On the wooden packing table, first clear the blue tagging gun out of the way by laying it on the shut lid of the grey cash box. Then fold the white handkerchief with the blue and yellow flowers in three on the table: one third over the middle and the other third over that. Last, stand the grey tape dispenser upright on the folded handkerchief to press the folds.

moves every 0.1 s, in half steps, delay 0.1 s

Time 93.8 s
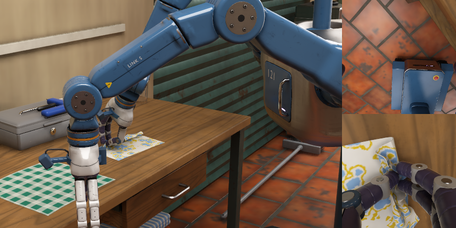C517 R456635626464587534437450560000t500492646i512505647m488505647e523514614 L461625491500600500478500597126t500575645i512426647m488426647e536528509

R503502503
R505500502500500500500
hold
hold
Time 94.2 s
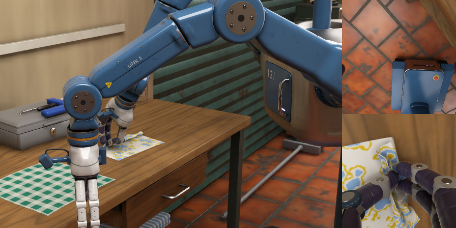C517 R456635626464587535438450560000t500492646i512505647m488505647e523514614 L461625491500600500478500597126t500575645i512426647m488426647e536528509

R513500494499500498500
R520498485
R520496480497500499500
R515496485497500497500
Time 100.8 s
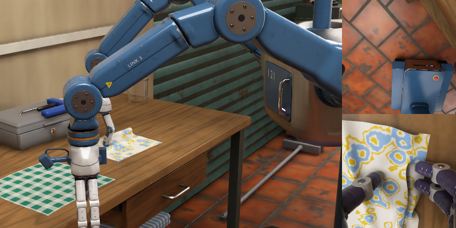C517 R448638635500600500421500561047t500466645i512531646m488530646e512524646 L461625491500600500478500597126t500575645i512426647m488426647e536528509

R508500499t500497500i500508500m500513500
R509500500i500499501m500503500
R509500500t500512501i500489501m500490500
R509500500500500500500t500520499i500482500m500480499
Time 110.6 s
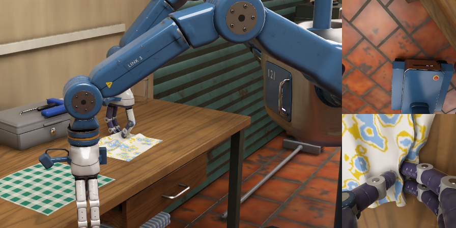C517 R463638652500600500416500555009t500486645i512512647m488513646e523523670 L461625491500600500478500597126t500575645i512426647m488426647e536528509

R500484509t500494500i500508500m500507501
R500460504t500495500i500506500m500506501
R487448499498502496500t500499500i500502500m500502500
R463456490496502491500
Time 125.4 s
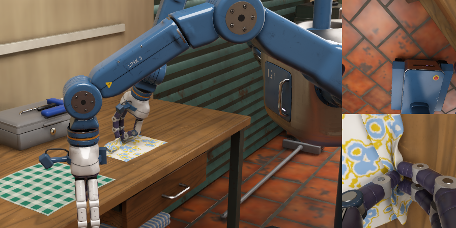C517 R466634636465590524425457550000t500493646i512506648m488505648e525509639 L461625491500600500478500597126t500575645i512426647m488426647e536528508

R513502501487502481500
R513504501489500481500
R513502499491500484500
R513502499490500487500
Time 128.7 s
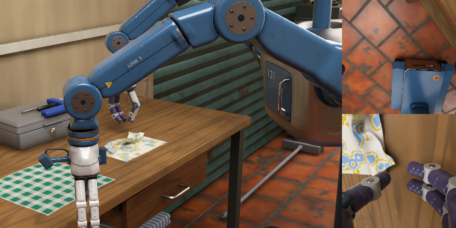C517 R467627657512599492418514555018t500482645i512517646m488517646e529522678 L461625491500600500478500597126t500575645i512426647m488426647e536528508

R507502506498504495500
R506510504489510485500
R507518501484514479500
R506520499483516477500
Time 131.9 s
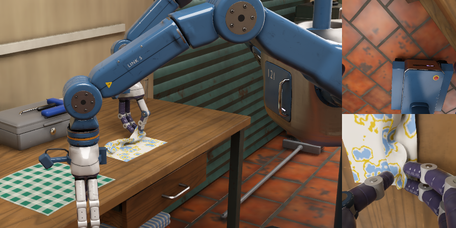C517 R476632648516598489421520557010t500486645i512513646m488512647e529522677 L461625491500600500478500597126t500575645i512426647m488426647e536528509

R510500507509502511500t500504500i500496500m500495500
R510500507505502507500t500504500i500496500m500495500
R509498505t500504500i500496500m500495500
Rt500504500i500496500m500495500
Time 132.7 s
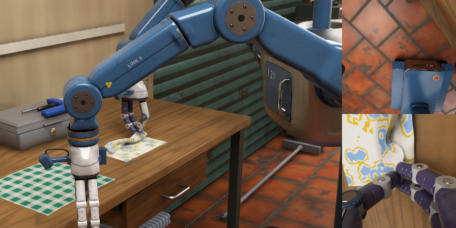C517 R476633648509599494420511559000t500494646i512504647m488504648e531521678 L461625491500600500478500597126t500575645i512426647m488426647e536528509

Rt500504498i500498499m500494498
Rt500508496i500495497m500491496
Rt500511494i500493496m500489495
Rt500511495
Ri500495498
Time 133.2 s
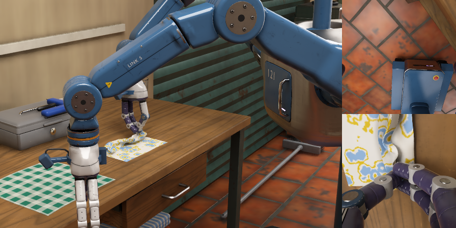C517 R476633648509599494420511559000t500496646i512500645m488504648e531521678 L461625491500600500478500597126t500575645i512426647m488426647e536528509

hold
Rt500509496
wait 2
R504484514499498498500
R499472522498496495500
R493472529498496495500
R489476533498496495500
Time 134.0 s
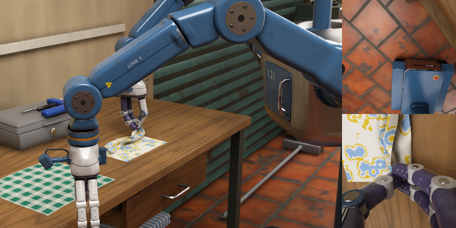C517 R475630650510599493419513557000t500496646i512500645m488504648e532521680 L461625491500600500478500597126t500575645i512426647m488426647e536528509

R482484539498498495500
R480494539498500495500
R479502538
R478508534498500496500
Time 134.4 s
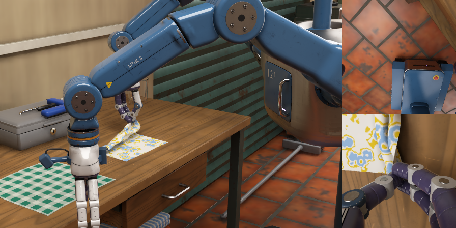C517 R470627657514599491418517555000t500496646i512500645m488504648e531523681 L461625491500600500478500597126t500575645i512426647m488426647e536528508

R480512533498500496500
R481516530
R485514524499502498500
R491510519
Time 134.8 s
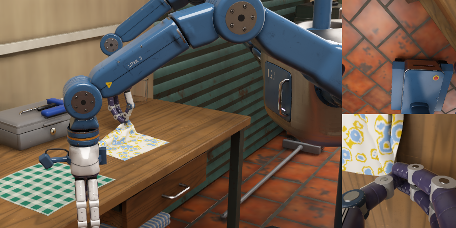C517 R464630663517598489419520555000t500496646i512500645m488504648e526527679 L461625491500600500478500597126t500575645i512426647m488426647e536528508

R499502513
R505498507500500500500
hold
hold
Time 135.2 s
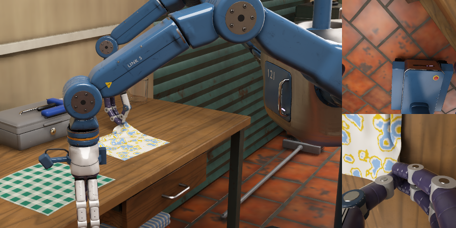C517 R462632665517598488419521555000t500496646i512500645m488504648e523529677 L461625491500600500478500597126t500575645i512426647m488426647e536528508

hold
R517494499511504504500
R527490492519508509500
R534486487525510513500
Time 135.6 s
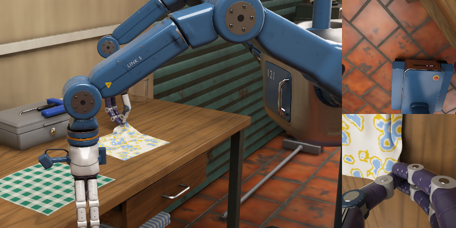C517 R463632665515599493419517557000t500496646i512500645m488504648e524528678 L460625491500600500478500597126t500575645i512426647m488426647e536528509

R533486485528510514500
R535490485530508513500
R538492483530504513500
R541496480528500514500
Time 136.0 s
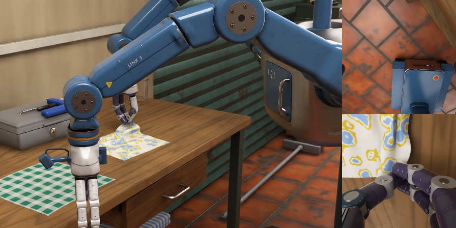C517 R469630661504599516422493562000t500496646i512500645m488504648e529519674 L461625491500600500478500597126t500575645i512426647m488426647e536528509

R542500477528498514500
R540506478527496512500
R540510478527496512500
R534512483522496510500
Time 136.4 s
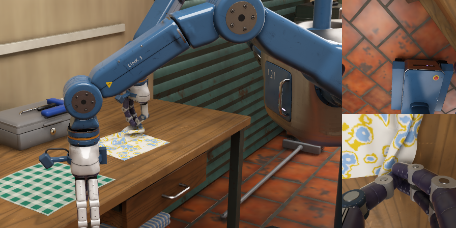C517 R475630656494594534422475557000t500496646i512500645m488504648e529513664 L461625491500600500478500597126t500575645i512426647m488426647e536528509

R530512489517496508500
R518506496
R510502502
hold
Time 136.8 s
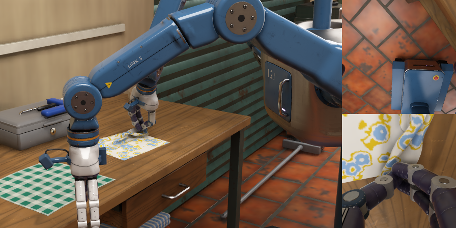C517 R479632653489590543422465552000t500496646i512500645m488504648e526510651 L461625491500600500478500597126t500575645i512426647m488426647e536528509

hold
hold
hold
hold
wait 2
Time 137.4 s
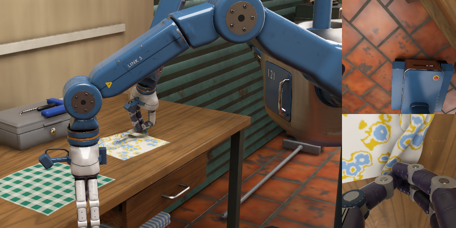C517 R479633653489590542422466553000t500496646i512500645m488503648e526510651 L461625491500600500478500597126t500575645i512426647m488426647e536528509

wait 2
R509500505
R518504501497500499500
R526510495495502498500
R526516495489504496500
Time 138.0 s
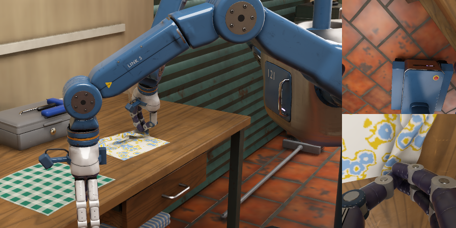C517 R481633653490591541422467553000t500496646i512500645m488504648e526510652 L461625491500600500478500597126t500575645i512426647m488426647e536528509

R525518498487504495500
R516510502489502496500
R509502505
hold
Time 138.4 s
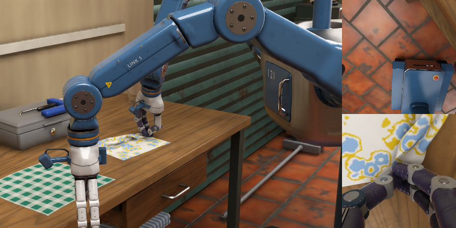C517 R484636651493594534422473557000t500496646i512500645m488504648e526511657 L461625491500600500478500597126t500575645i512426647m488426647e536528509

hold
hold
R498490510503500501500
R488482516
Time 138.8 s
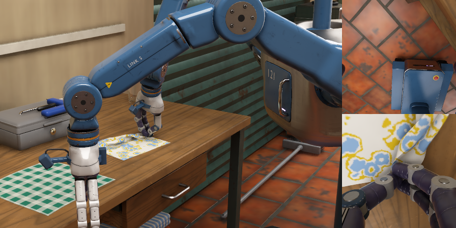C517 R484636651493594534422473557000t500496646i512500645m488504648e526511657 L461625491500600500478500597126t500575645i512426647m488426647e536528509

R481482521
R482488523497502499500
R494504516493502499500
R507516510491502500500
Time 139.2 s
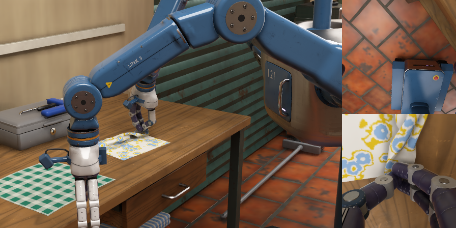C517 R479634654493594532423475558000t500496646i512500645m488504648e528513663 L461625491500600500478500597126t500575645i512426647m488426647e536528508

R511514506
hold
hold
hold
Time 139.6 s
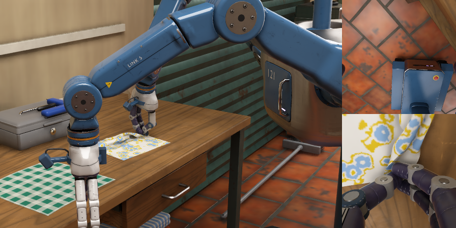C517 R480636654493595530423476559000t500496646i512500645m488504648e528515666 L461625491500600500478500597126t500575645i512426647m488426647e536528508

R508498508490502491500
R509498509477504484500
R511498510472506482500
R511498510472506482500
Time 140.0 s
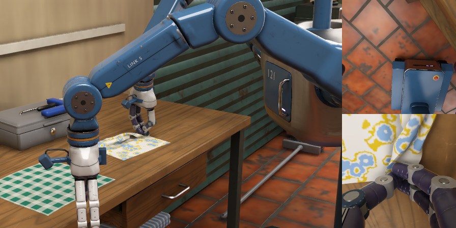C517 R480636654501598520422488562000t500496646i512500645m488504648e529517671 L461625491500600500478500597126t500575645i512426647m488426647e536528509

R510498507474504481500
R511498506474504481500
R511498506472504482500
R512498508471502484500
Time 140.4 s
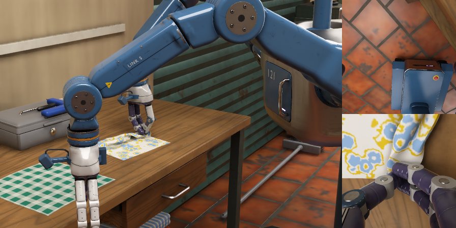C517 R481636654514599499424511564000t500496646i512500645m488504648e532524682 L461625491500600500478500597126t500575645i512426647m488426647e536528508

R512498508474502485500
R511498506477502488500
R511496504488502492500
R511496506496500495500
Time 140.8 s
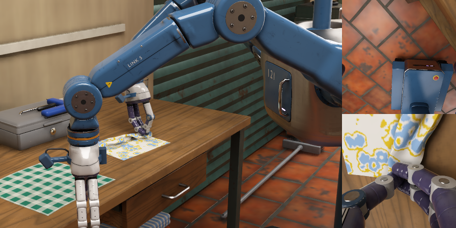C517 R482636654523595481427530561000t500497646i512500645m488504648e533530688 L461625491500600500478500597126t500575645i512426647m488426647e536528508

hold
hold
R501484508510502507500
R494474511517500514500
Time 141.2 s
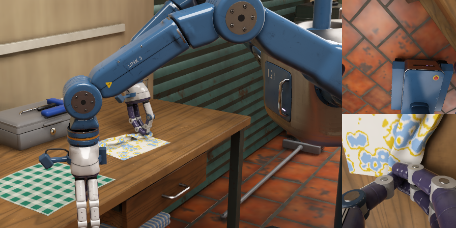C517 R482636654524595481427531561000t500497646i512500645m488504648e532530688 L461625491500600500478500597126t500575645i512426647m488426647e536528508

R487470519520500515500
R478472525516500512500
R472480530510500507500
R464490533
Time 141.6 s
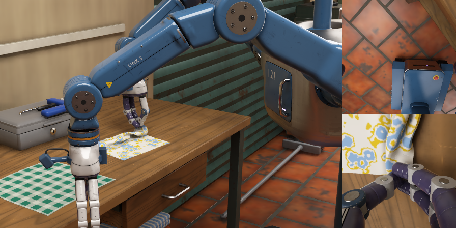C517 R476631657514599493424515564000t500496646i512500645m488504648e534526686 L461625491500600500478500597126t500575645i512426647m488426647e536528509

R463496534
R465496529503502501500
R470488516508506508500
R478478499516510511500
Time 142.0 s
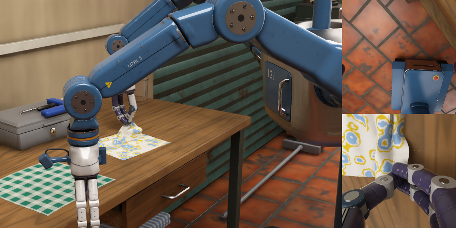C517 R466630663513599495425513565000t500496646i512500645m488504648e529526681 L461625491500600500478500597126t500575645i512426647m488426647e536528509

R493470484522514514500
R509468472524516515500
R524470465526516515500
R528476464525514511500
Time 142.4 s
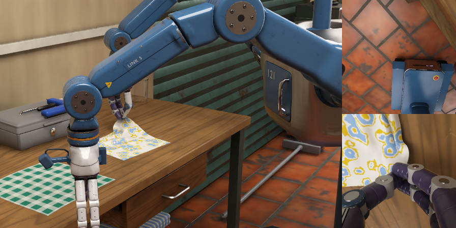C517 R465624658502599512432492573000t500496646i512500645m488504648e530516671 L461625491500600500478500597126t500575645i512426647m488426647e536528509

R527482468521512508500
R523486477514508507500
R516492491508504503500
R510496502503502501500
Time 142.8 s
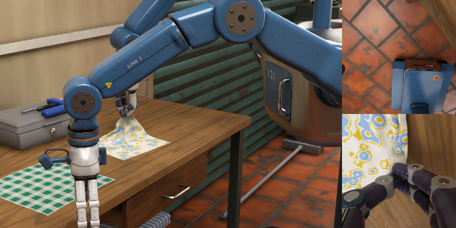C517 R468621652498597524437480575000t500496646i512500645m488504648e530510662 L461625491500600500478500597126t500575645i512426647m488426647e536528509

hold
hold
R512500493509506500500
R522502481517512503500
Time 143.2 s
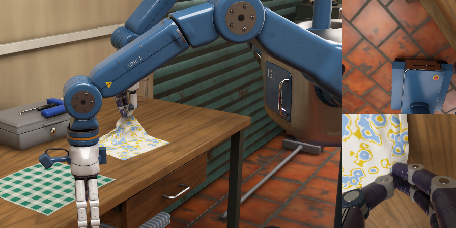C517 R468621652498597525438479576000t500496646i512500645m488504648e530510660 L461625491500600500478500597126t500575645i512426647m488426647e536528509

R527506477521514504500
R526508480521514504500
R527512482519514505500
R528514483519512505500
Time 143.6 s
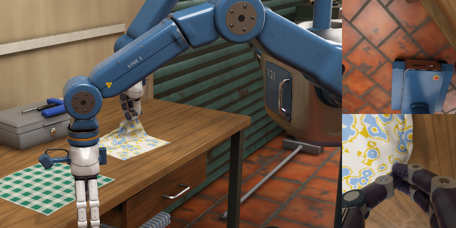C517 R473623647499592540447465577000t500496646i512500645m488503648e528507644 L461625491500600500478500597126t500575645i512426647m488426647e536528509

R524512485518510505500
R523512488515508504500
R515506494510506502500
hold
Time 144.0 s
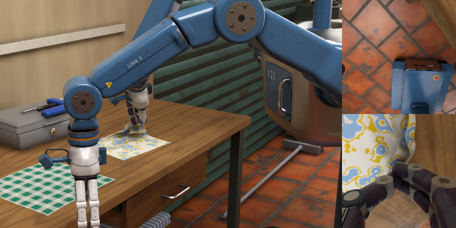C517 R477626644499585552453454575000t500496646i512500645m488503648e526508626 L461625491500600500478500597126t500575645i512426647m488426647e536528509

hold
hold
R513508501506498504500
R526520499514496507500
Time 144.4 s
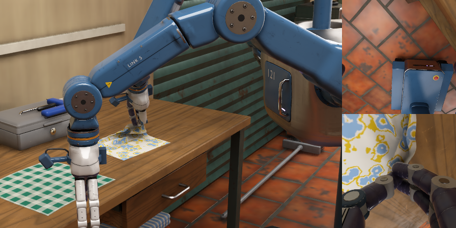C517 R477626644499585552454453575000t500496646i512500645m488503648e526508626 L461625491500600500478500597126t500575645i512426647m488426647e536528509

R529526502515496509500
R527526506513496510500
R523528512511496510500
R519526513509496509500
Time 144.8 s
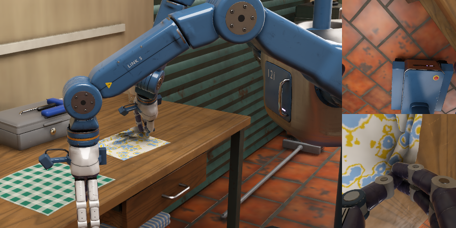C517 R482632645492579561455443568000t500496646i512500645m488503648e525511616 L461625491500600500478500597126t500575645i512426647m488426647e536528509

R510516509
hold
hold
hold
hold
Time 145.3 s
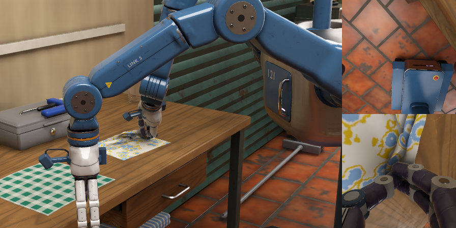C517 R484635646489577563456439566000t500496646i512500645m488503648e523513613 L461625491500600500478500597126t500575645i512426647m488426647e536528509

R511502506487502501500
R517506510477504502500
R514506511482502499500
hold
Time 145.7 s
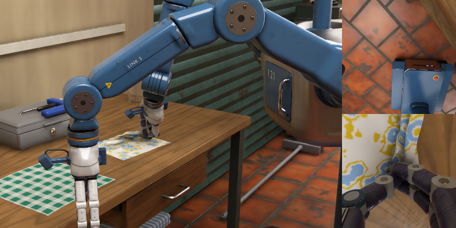C517 R486636647490583555457446573000t500496646i512500645m488503648e524511621 L461625491500600500478500597126t500575645i512426647m488426647e536528508

R503500503500500500500
hold
hold
hold
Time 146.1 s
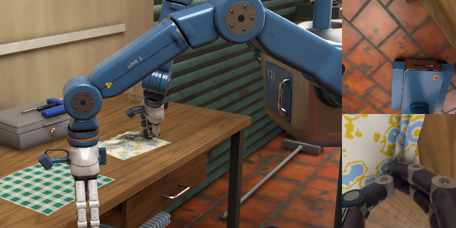C517 R486636647490584554457447573000t500496646i512500645m488503648e523511624 L461625491500600500478500597126t500575645i512426647m488426647e536528509

R505496502497500499500
R506494499495500498500t500503497i500501499m500497497
R506494499495502498500t500492499i500511501m500508499
R506494499495502498500t500485500i500515501m500515499
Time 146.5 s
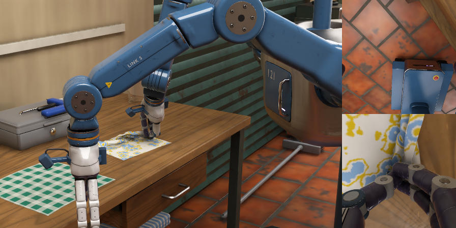C517 R486636647491585552457450575000t500496645i512501645m488504647e524510625 L461625491500600500478500597126t500575645i512426647m488426647e536528508

R507494501495500498500t500483501i500516502m500516500
R505492502495500498500i500511501
R502474499488498497500t500496500m500504500
R495452498481496495500
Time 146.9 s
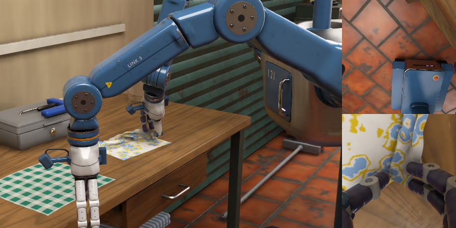C517 R487634646493587548456454577022t500479646i512517647m488519646e525508629 L461625491500600500478500597126t500575645i512426647m488426647e536528509

R479450498476492495500
R461458495472490495500
R443470495472490495500
R437480495472492497500
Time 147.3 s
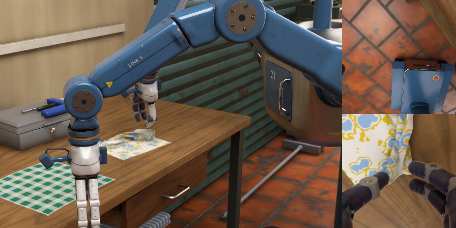C517 R478624643494596527449474582023t500479645i512519647m488519646e532504650 L461625491500600500478500597126t500575645i512426647m488426647e536528508

R443488495477492497500
R452488495479492498500
R463490496482494499500
R471492500487496499500
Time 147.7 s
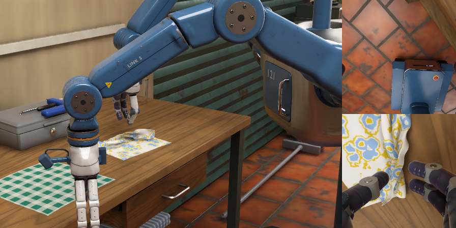C517 R467622641495599512444487582023t500479645i512519647m488519646e531507656 L461625491500600500478500597126t500575645i512426647m488426647e536528508

R486496502493498499500
hold
hold
hold
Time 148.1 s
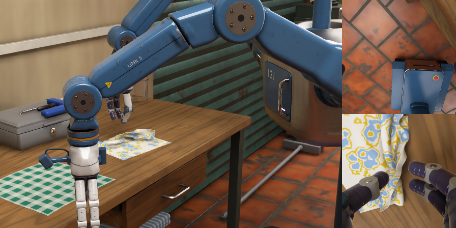C517 R464622641495600507443492582023t500479645i512519647m488519646e529509657 L461625491500600500478500597126t500575645i512426647m488426647e536528508

R502502510489502494500t500502500i500498500
R498508514478504486500t500505498i500496498m500497499
R493514518472504482500t500501500i500499500m500499500
R493516518471504480500t500503499i500497499m500497499
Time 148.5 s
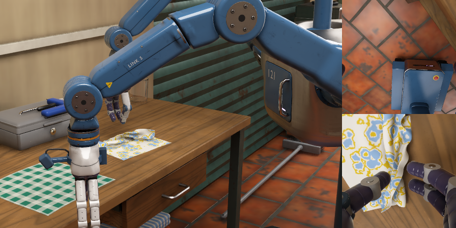C517 R463623642502600497444504583018t500482645i512517646m488518646e528512662 L461625491500600500478500597126t500575645i512426647m488426647e536528508

R495514518470506481500t500499501i500501501m500501501
R495512518470506481500t500503500i500498500m500498500
R495512518470506481500t500501501i500499501m500498501
R495514518470506481500t500502500i500498500m500498500
